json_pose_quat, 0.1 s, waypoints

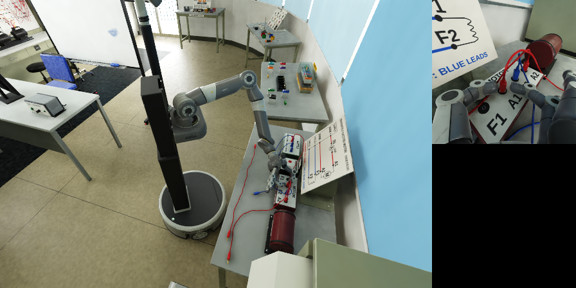R 534 -455 75, 10 -94 -32, -99 -11 3, 21, tips 0 -23 158, 30 118 162, 0 21 160, -30 117 163. Base. Camera -4 -1007 1062, 16 70 -70, 97 -25 -3
{"arm": {"position": [0.534, -0.455, 0.075], "rotation": [0.397, 0.613, -0.535, 0.425], "gripper": 0.021, "thumb": [0.000, -0.023, 0.158], "index": [0.030, 0.118, 0.162], "middle": [0.000, 0.021, 0.160], "ring": [-0.030, 0.117, 0.163]}, "base": [0.000, 0.000, 0.000]}

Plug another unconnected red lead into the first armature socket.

{"arm": {"rotation": [0.394, 0.614, -0.535, 0.426], "gripper": 0.028, "thumb": [0.000, -0.027, 0.158], "index": [0.030, 0.124, 0.157], "middle": [0.000, 0.025, 0.160], "ring": [-0.030, 0.122, 0.160]}}
